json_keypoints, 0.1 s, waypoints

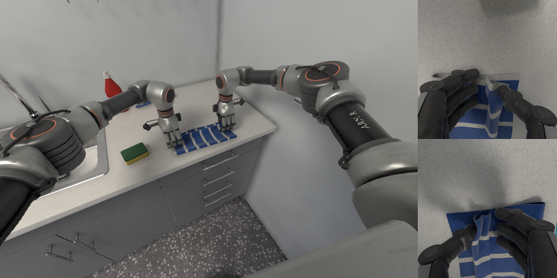R 704 -259 158, 0 0 -100, -99 -16 0, 26, tips 0 -22 145, 23 20 147, 0 21 146, -23 19 147. L 668 -5 159, 0 -1 -100, 99 16 0, 26, tips 0 23 145, 23 -20 147, 0 -21 147, -23 -20 147. Base. Camera 128 -22 683, 68 -19 -71, -27 -96 0
{"right": {"points": [704.2, -258.8, 278.4, 726.5, -255.3, 158.3, 681.5, -262.5, 158.4], "thumb": [0.0, -22.3, 145.0], "index": [23.0, 19.8, 146.8], "middle": [0.0, 21.0, 146.5], "ring": [-23.0, 19.1, 146.8]}, "left": {"points": [667.8, -4.4, 278.9, 690.7, -1.4, 158.9, 645.4, -8.9, 158.9], "thumb": [0.0, 22.6, 144.8], "index": [23.0, -19.8, 146.8], "middle": [0.0, -21.0, 146.7], "ring": [-23.0, -20.2, 146.6]}, "base": [0.0, 0.0, 0.000]}

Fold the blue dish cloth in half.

{"right": {"points": [694.6, -260.2, 278.6, 729.4, -255.2, 161.5, 682.7, -262.6, 156.9], "thumb": [0.0, -22.9, 145.1], "index": [23.0, 20.9, 146.9], "middle": [0.0, 21.1, 146.4], "ring": [-23.0, 20.5, 147.0]}, "left": {"points": [656.3, -7.5, 279.3, 691.0, -1.6, 162.2, 644.2, -9.8, 157.6], "thumb": [0.0, 23.8, 145.0], "index": [23.0, -21.1, 146.8], "middle": [0.0, -21.2, 146.7], "ring": [-23.0, -21.4, 146.7]}, "base": [-0.1, 0.3, 0.000]}
